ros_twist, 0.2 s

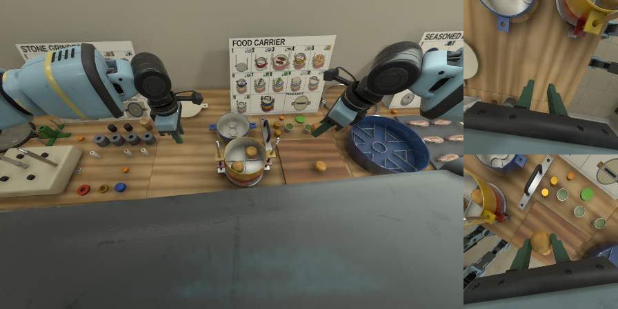R 428 -310 181, 14 13 -98, 70 -71 1, 38. L 470 133 146, 0 0 -100, -100 5 0, 27. Base. Head -6 60. Camera 147 -7 558, 49 -5 -87, -10 -99 0

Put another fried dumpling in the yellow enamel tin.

right_twist: {linear: {x: 0.008, y: 0.102, z: 0.151}, angular: {x: 0.00, y: 0.00, z: 0.00}}
right_gripper: {position: 0.037}
left_twist: {linear: {x: 0.000, y: 0.000, z: 0.000}, angular: {x: 0.00, y: 0.00, z: 0.00}}
left_gripper: {position: 0.027}
cmd_vel: {linear: {x: 0.000, y: 0.000}, angular: {z: 0.00}}
head: {pan: 0.00, tilt: 0.00}
